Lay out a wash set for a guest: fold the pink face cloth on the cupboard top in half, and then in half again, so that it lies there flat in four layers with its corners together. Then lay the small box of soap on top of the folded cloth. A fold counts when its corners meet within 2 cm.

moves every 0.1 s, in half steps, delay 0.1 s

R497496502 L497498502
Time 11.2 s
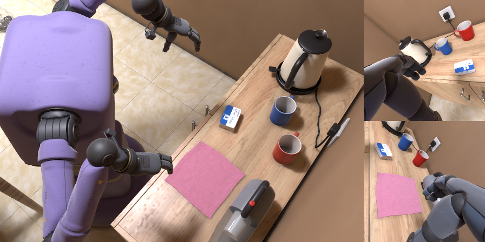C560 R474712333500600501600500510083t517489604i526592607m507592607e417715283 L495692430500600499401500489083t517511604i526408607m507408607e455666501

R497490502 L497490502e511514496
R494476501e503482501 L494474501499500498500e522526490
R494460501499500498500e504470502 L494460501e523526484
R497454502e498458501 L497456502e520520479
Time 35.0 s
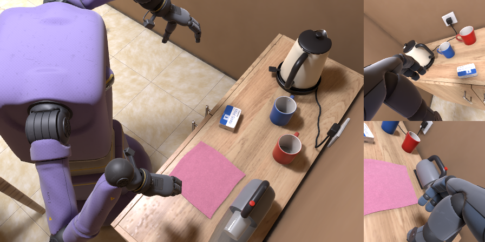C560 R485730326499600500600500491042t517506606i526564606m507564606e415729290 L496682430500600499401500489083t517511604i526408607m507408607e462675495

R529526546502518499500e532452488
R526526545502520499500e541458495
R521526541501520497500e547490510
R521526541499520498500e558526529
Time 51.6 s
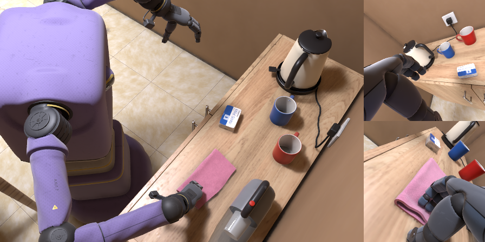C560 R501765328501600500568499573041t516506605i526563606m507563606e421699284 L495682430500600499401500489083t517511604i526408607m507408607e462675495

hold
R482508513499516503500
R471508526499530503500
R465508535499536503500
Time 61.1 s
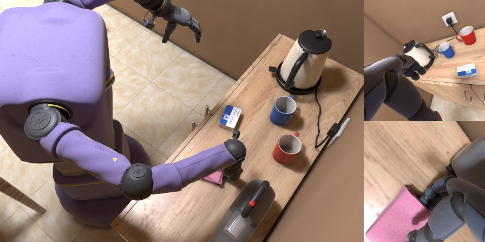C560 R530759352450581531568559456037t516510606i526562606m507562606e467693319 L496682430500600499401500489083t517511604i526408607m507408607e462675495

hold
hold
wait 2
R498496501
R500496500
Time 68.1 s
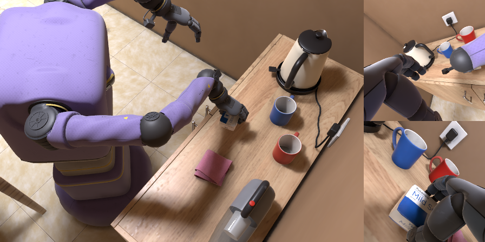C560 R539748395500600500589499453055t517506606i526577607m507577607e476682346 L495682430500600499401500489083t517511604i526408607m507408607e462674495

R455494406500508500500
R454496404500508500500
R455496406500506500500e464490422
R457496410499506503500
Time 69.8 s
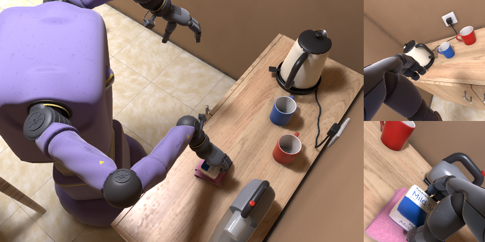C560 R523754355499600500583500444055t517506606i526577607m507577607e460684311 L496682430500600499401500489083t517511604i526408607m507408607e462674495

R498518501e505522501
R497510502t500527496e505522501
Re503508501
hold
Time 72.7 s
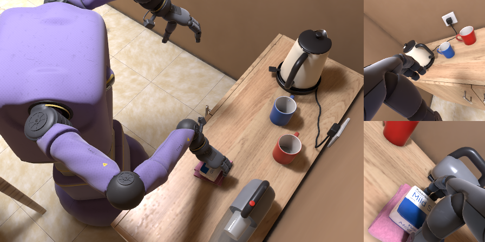C560 R523757355500600500583500444083t516490604i526591607m507591607e460686311 L496682430500600499401500489083t517511604i526408607m507408607e462675495

R497446502
R489432502
R479420503e483466491 Le501502502
R465418504e477462488
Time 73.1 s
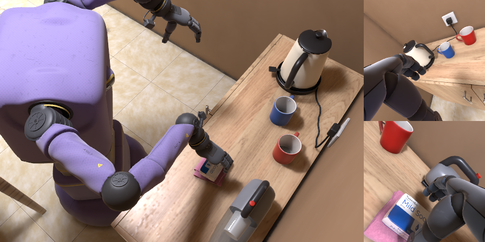C560 R522744355500600500583500444083t516490604i526591607m507591607e457680308 L496682430500600499401500489083t517511604i526408607m507408607e462675495

R456422505499500498500
R456432505
R461444504
R471462503
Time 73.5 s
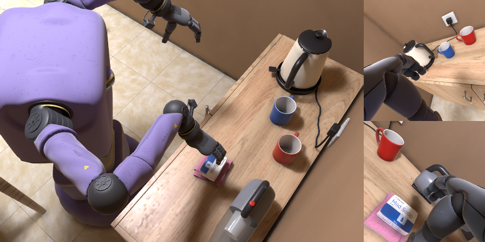C560 R513729356501600500583499445083t516490604i526591607m507591607e451675305 L495682430500600499401500489083t517511604i526408607m507408607e462675495

R487480501
hold
hold
hold
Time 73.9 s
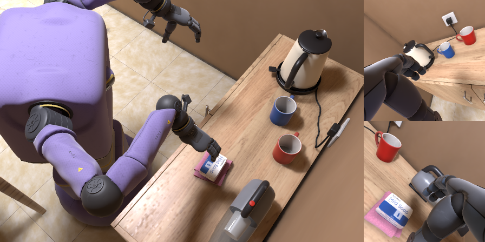C560 R511726356500600500583500444083t516490604i526591607m507591607e450674304 L496682430500600499401500489083t517511604i526408607m507408607e462675495

hold
hold
hold
hold
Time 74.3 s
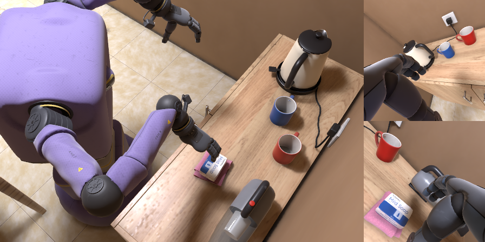C560 R511726356500600500583500444083t516490604i526591607m507591607e450674304 L496682430500600499401500489083t517511604i526408607m507408607e462675495

hold
hold
hold
hold
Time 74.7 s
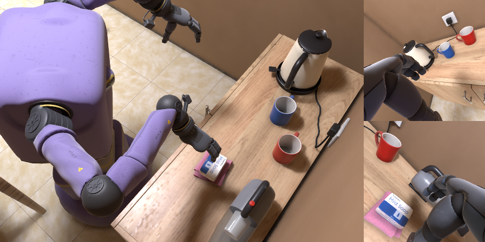C560 R511726356500600500583500444083t516490604i526591607m507591607e450675304 L496682430500600499401500489083t517511604i526408607m507408607e462675495

done
